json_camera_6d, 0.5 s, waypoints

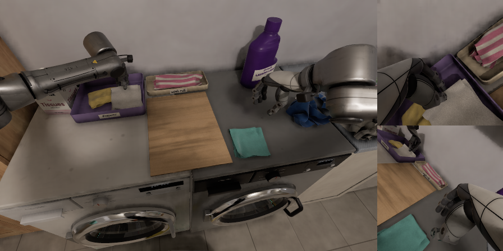R 235 -62 568, -5 59 81, -48 -72 50, 36, tips 14 25 134, 25 77 135, 7 77 135, -11 78 131. L -283 -176 806, 1 73 69, 15 68 -72, 0, tips 18 -45 133, 25 -61 135, 6 -61 136, -11 -56 131. Base. Head 0 49. Camera 551, 0 -66 -75
{"right": {"position": [0.235, -0.062, 0.568], "rotation": [-0.875, 0.367, -0.317, -0.483, -0.722, 0.495], "gripper": 0.036, "thumb": [0.014, 0.025, 0.134], "index": [0.025, 0.077, 0.135], "middle": [0.007, 0.077, 0.135], "ring": [-0.011, 0.078, 0.131]}, "left": {"position": [-0.283, -0.176, 0.806], "rotation": [0.989, -0.112, 0.100, 0.150, 0.677, -0.721], "gripper": 0.000, "thumb": [0.018, -0.045, 0.133], "index": [0.025, -0.061, 0.135], "middle": [0.006, -0.061, 0.136], "ring": [-0.011, -0.056, 0.131]}, "base": [0.000, 0.000, 0.000], "head": [0.000, 0.851]}

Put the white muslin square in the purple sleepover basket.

{"right": {"position": [0.235, -0.062, 0.568], "rotation": [-0.869, 0.372, -0.326, -0.491, -0.722, 0.486], "gripper": 0.036, "thumb": [0.014, 0.025, 0.134], "index": [0.025, 0.076, 0.135], "middle": [0.007, 0.076, 0.135], "ring": [-0.011, 0.077, 0.131]}, "left": {"position": [-0.284, -0.179, 0.813], "rotation": [0.988, -0.113, 0.103, 0.153, 0.688, -0.709], "gripper": 0.000, "thumb": [0.019, -0.061, 0.127], "index": [0.023, -0.050, 0.131], "middle": [0.006, -0.054, 0.133], "ring": [-0.011, -0.055, 0.131]}, "base": [0.000, 0.000, 0.000], "head": [0.006, 0.858]}
